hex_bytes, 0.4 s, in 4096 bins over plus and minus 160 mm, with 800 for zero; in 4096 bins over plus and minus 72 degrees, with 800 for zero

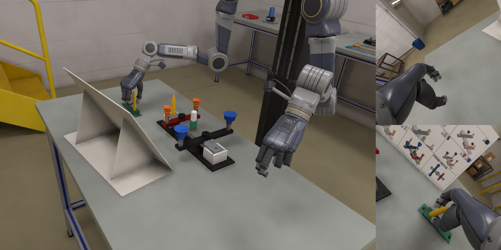R -206 583 1194, 0 100 0, -64 0 -77, 24, tips 15 26 124, 24 65 125, 7 64 125, -10 40 66, -21 39 60. L 232 471 629, 0 100 0, 68 0 73, 47, tips 15 -16 124, 23 -78 125, 7 -78 125, -10 -40 66, -22 -39 60. Base. Camera 635, 2 50 87, 100 -5 0

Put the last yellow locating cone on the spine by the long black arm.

800800800800800800DF380282F8018007BE8018007AD80180080080080080080080080080080080080081C800800800800800800800800800800800800800800800800800800
